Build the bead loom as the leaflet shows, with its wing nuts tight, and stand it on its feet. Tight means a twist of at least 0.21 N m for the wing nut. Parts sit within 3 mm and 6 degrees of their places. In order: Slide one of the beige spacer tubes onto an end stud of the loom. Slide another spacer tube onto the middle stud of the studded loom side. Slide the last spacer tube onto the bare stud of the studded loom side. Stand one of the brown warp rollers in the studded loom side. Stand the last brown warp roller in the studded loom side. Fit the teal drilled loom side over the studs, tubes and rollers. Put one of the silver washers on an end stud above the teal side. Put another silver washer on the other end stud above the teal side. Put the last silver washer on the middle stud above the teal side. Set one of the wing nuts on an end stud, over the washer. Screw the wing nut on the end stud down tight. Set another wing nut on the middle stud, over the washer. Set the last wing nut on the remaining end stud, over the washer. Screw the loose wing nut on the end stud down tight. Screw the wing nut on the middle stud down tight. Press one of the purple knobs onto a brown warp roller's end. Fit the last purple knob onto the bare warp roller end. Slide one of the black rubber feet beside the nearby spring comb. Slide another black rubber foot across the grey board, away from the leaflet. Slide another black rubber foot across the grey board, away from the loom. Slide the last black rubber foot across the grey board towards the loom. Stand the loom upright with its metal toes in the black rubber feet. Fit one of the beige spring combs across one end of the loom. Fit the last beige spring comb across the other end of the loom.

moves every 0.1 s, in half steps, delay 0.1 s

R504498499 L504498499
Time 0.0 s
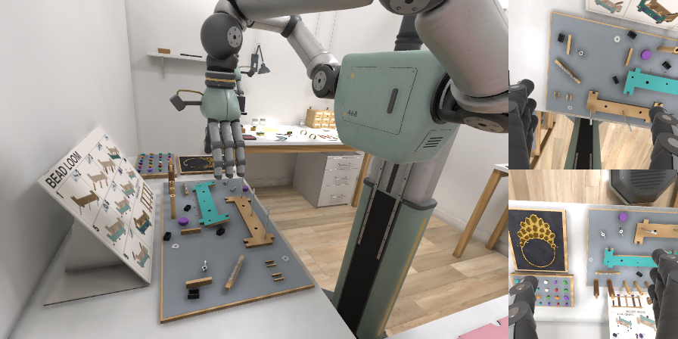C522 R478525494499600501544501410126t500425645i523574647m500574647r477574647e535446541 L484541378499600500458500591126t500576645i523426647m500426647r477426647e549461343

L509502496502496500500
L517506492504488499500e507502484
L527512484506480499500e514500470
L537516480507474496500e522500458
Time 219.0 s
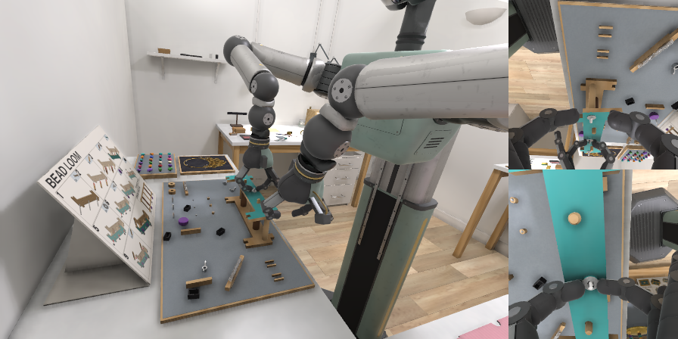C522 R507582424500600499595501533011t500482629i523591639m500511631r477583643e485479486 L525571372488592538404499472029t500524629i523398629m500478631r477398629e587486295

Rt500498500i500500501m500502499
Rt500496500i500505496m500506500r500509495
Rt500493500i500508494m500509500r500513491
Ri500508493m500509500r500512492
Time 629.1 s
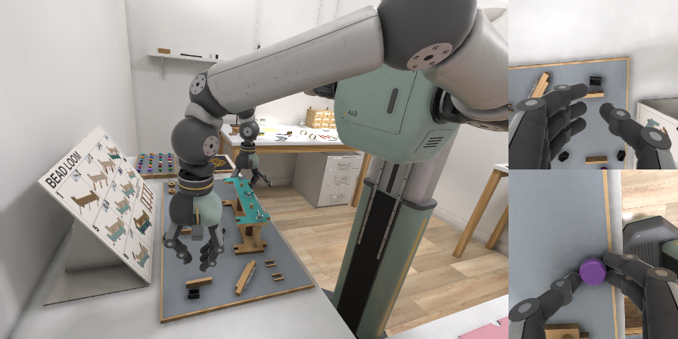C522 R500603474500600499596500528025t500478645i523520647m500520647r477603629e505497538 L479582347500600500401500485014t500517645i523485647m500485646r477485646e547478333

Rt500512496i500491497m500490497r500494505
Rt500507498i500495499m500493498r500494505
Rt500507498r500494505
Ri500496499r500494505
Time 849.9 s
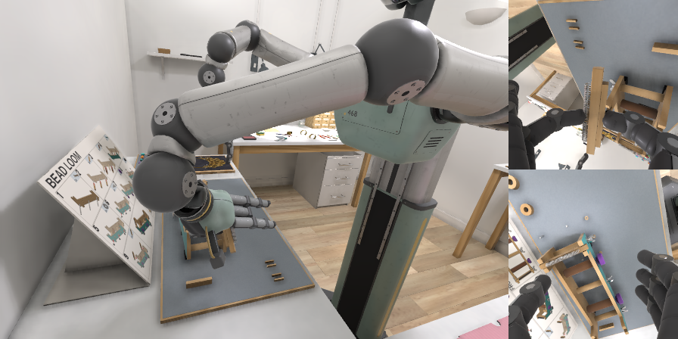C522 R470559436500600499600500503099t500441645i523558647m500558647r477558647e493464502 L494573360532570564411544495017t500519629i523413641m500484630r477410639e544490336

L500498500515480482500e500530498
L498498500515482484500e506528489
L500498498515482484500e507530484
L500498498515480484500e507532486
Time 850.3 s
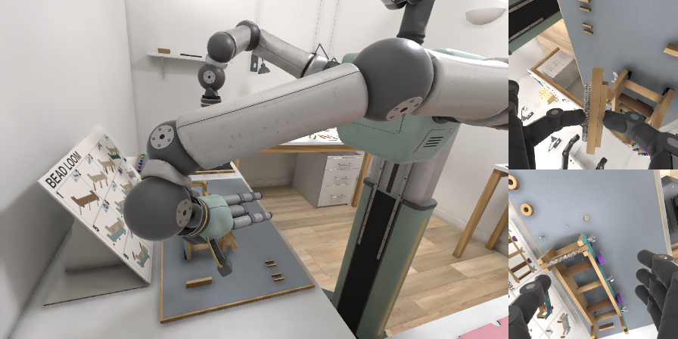C522 R470559436500600499600500503099t500441645i523558647m500558647r477558647e493465503 L492572360530558576419558487017t500519629i523413641m500484630r477410639e544496334

L498496498515480484500e509530486
L498496498515480484500e511530483
L500496500513480485500e511530483
L500496500513480485500e513530483
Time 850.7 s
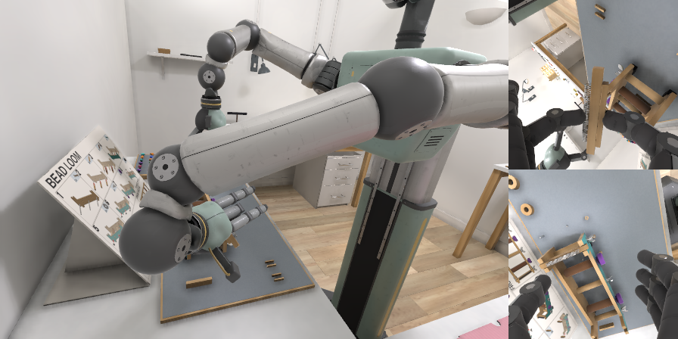C522 R470559436500600499600500503099t500441645i523558647m500558647r477558647e492464502 L491571360524546586429569483017t500519629i523413641m500484630r477410639e547501330

L500496500515480482500e514530481
L500496500515480484500e516530480
L500498500515480484500e517532482
L500498500515480484500
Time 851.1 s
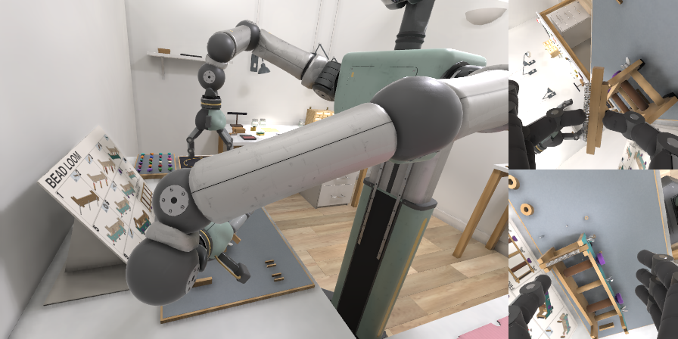C522 R470559436500600499600500503099t500441645i523558647m500558647r477558647e493465503 L490570360516534593441579481017t500519629i523413641m500484630r477410639e551506324

L500496500515480482500
L500496502515480482500
L500496502515482484500
L500496502515482484500
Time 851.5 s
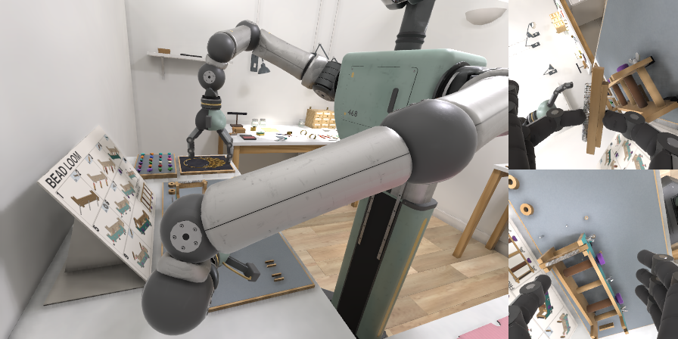C522 R470559436500600499600500503099t500441645i523558647m500558647r477558647e493464503 L489569360505522597455588483017t500519629i523413641m500484630r477410639e554512322

L498496502515480484500
L500496502513480485500
L500496502513480483500
L497498507515480482500e517534494
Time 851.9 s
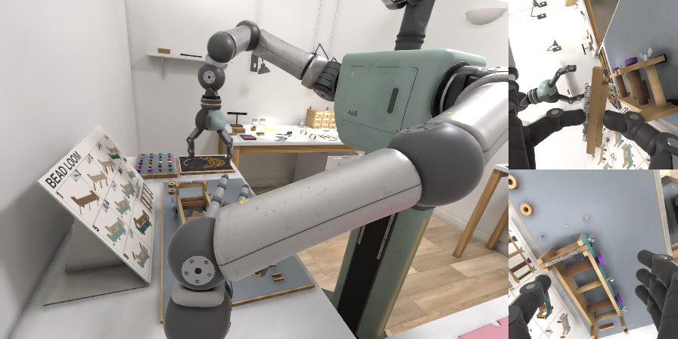C522 R470559436500600499600500503099t500441645i523558647m500558647r477558647e493464502 L487569360493512599468594487017t500519629i523413641m500484630r477410639e557518320

L496502511515482484500e521542493
L493504522513482485500e519548502
L489508535513482485500e515558513
L491510541513484487500e523566513
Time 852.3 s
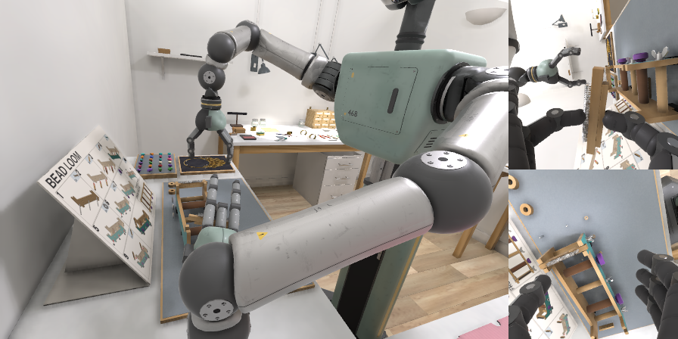C522 R470559436500600499600500503099t500441645i523558647m500558647r477558647e493464502 L485569364480503598482598493017t500519629i523413641m500485630r477410639e561529320

L492512539512486487500t500496499m500503499e537574510
L491510533510486488500e543576511
L489512533510484490500t500498501i500485488m500498503r500487490e544570515
L487518534510484490500t500500501i500485489m500499502r500488490e537558519
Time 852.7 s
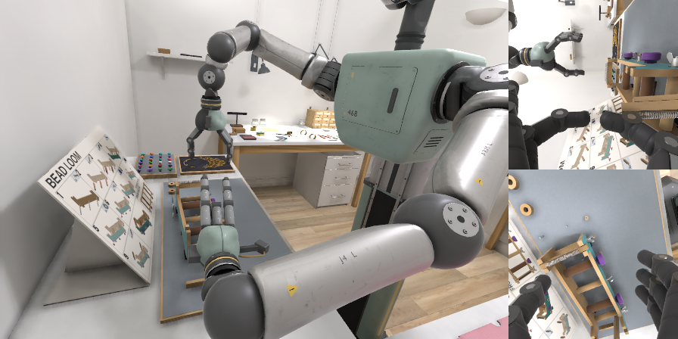C522 R470559436500600499600500503099t500441645i523558647m500558647r477558647e493464503 L481573371470498595492600500008t500515628i523412641m500489628r477410639e571546323

L488524529507490494500t500498499i500492494m500503499r500493494e514528515
L493526522t500499500i500495495m500500501r500495496e494504510
L496516511m500499501
L501504504
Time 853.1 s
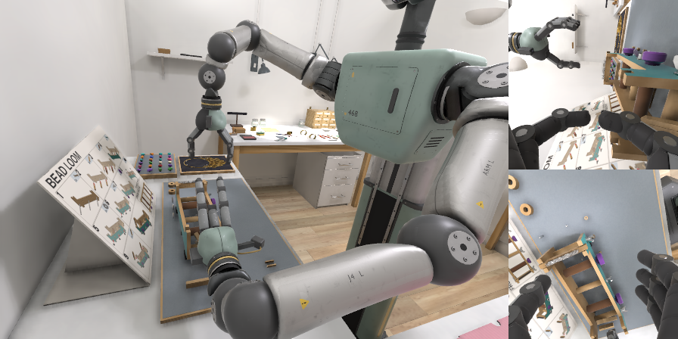C522 R470559436500600499600500503099t500441645i523558647m500558647r477558647e493464502 L479578377465495593496600504007t500514628i523401632m500490629r477400631e573549325

hold
Li500499500
Li500500501
Li500500501
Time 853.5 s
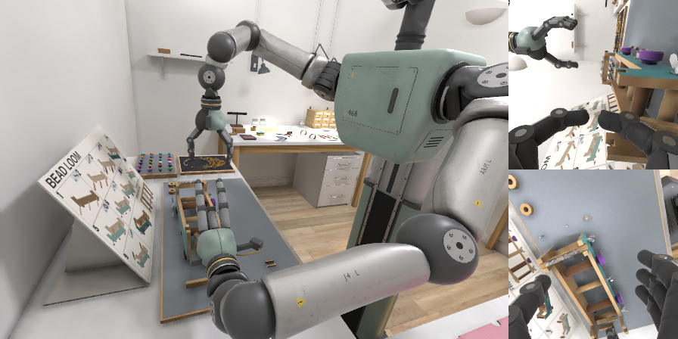C522 R470559436500600499600500503099t500441645i523558647m500558647r477558647e493464502 L478579377464495593496600504009t500514629i523397629m500488630r477397629e573549325

hold
L505496503
L505496503i500499499
hold
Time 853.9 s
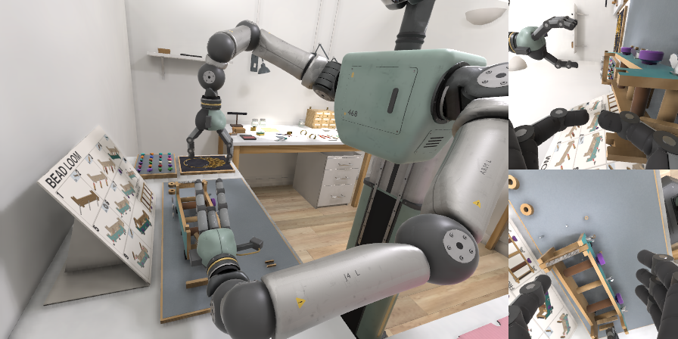C522 R470559436500600499600500503099t500441645i523558647m500558647r477558647e493464502 L478578377464495593496600504009t500514629i523399630m500488630r477397629e573550325

hold
L504494499
L510482488
L515470476497500503500e518488471
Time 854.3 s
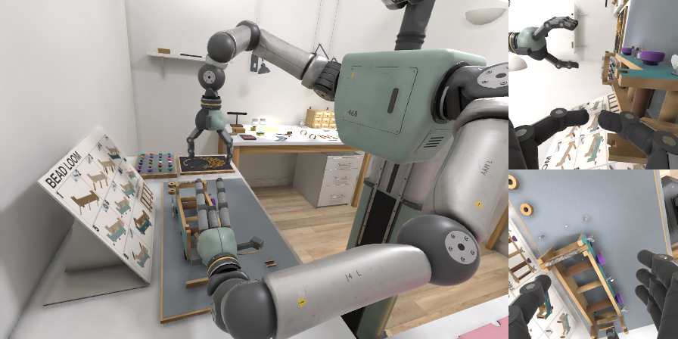C522 R470559436500600499600500503099t500441645i523558647m500558647r477558647e493464502 L479578377464495593496600504009t500514629i523399630m500488630r477397629e573550325

L517474474488504511500e514472462
L515486474479508517500e500460461
L511494477474508520500e491458469
L511496477472508522500e490458474
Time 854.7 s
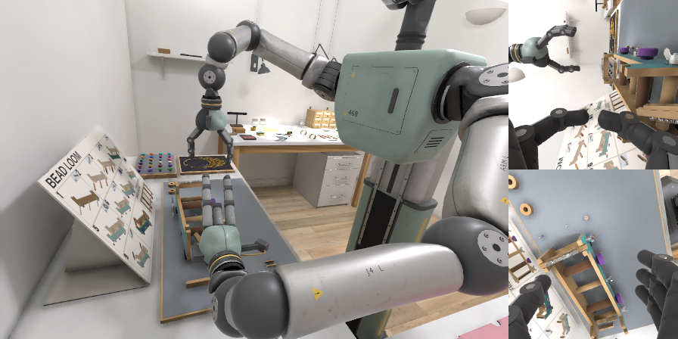C522 R470559436500600499600500503099t500441645i523558647m500558647r477558647e493464502 L482574370468505595485598490009t500514629i523399630m500488630r477397629e577543316

L513496477472510522500
L513494477472510522500
L511494475472508522500
L511496477472508522500
